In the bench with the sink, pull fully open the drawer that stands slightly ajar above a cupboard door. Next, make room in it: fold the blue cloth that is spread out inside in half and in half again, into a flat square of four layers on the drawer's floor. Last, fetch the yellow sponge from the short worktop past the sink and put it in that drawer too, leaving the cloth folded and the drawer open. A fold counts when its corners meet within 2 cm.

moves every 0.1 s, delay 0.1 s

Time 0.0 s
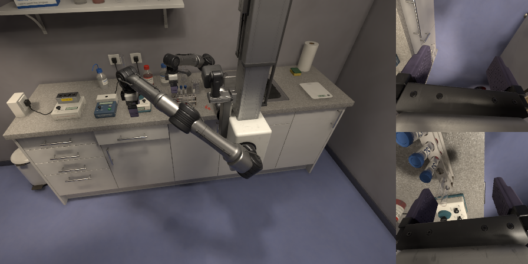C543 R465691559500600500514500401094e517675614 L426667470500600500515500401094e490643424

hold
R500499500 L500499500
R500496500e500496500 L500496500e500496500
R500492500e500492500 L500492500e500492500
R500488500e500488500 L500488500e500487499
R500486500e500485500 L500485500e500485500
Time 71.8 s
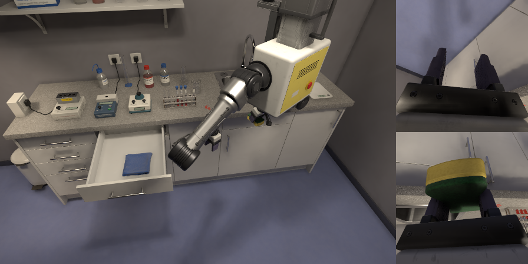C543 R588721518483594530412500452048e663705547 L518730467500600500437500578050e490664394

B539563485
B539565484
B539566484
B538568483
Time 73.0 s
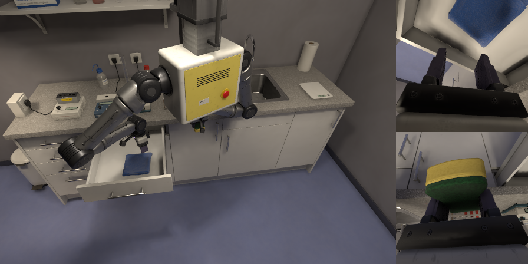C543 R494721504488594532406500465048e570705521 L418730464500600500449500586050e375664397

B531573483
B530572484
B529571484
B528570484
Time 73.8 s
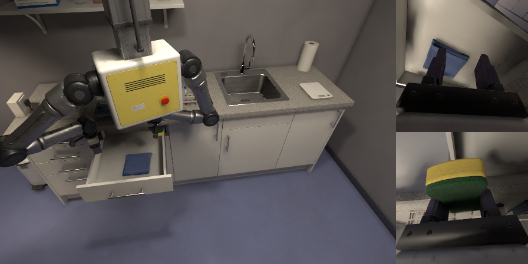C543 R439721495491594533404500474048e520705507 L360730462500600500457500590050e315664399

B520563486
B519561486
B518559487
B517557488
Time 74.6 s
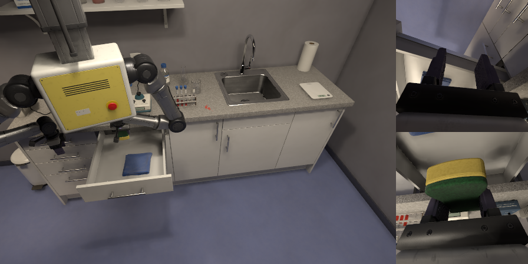C543 R391721487493594534402500481048e468705492 L308730460500600500464500593050e256664402

B511543491
R500500500 B509540491
B508536492
B508532493
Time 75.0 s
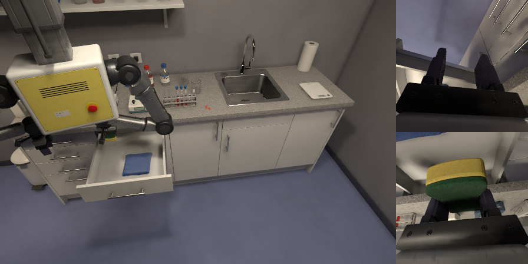C543 R376721485494594534401500483048e456705488 L293730460500600500466500594050e241664402

B507529494
B505526494
R500500499500499500500 B504522495
B504518496
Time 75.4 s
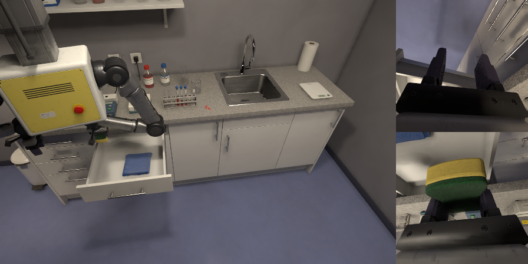C543 R365721483495594534401500485048e444705485 L282730460500600500468500595050e228664403

B503514497
B502511498
R501500499 B502507498
hold
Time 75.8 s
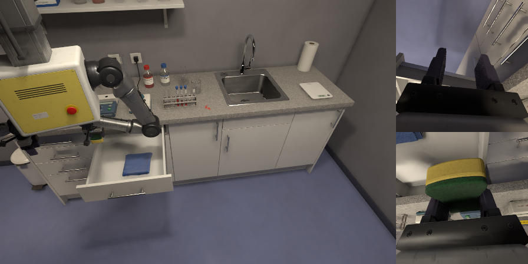C543 R360721482495594534401500485048e437705483 L276730459500600500469500595050e221664403

hold
hold
hold
hold
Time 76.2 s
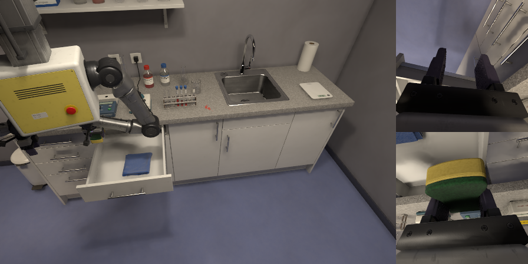C543 R360721482495594534401500485048e437705483 L277730460500600500469500595050e221664403

hold
hold
R502508500
R503517501
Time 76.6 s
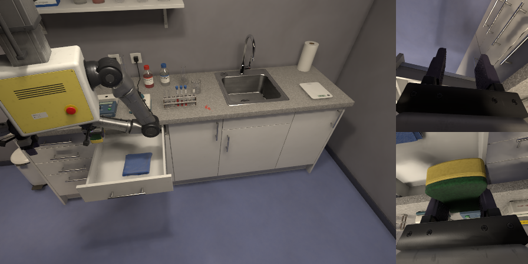C543 R360721482495594534401500485048e437705483 L276730460500600500469500595050e221664403

R506528501
R508536501
R509542501e517493503
R509545501e514493504
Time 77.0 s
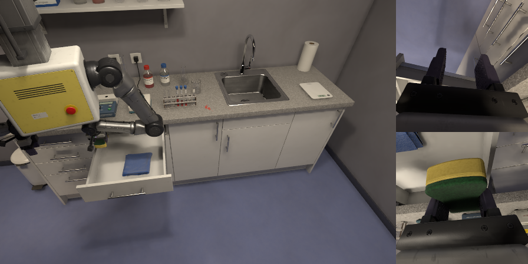C543 R362734483495594534401500486048e443703483 L276730460500600500469500595050e221664403

R507545501e510495502
R506545501e506497499
R505544500e502500498
R504541500e498501498
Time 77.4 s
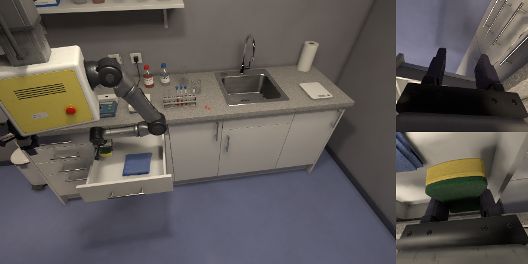C543 R365753483495594534401500485048e447701483 L276730460500600500469500595050e221664403

R502537500e495502498
R500532500e494503498
R499525500e494503498
R500519499e495502498
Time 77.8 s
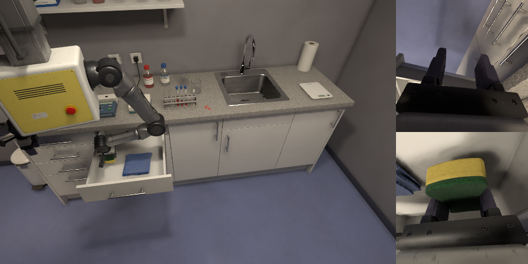C543 R366768483495594534401500485048e446702482 L276730460500600500469500595050e221664403

R500515500e496502499
R500513500e497502499
R500507500
hold
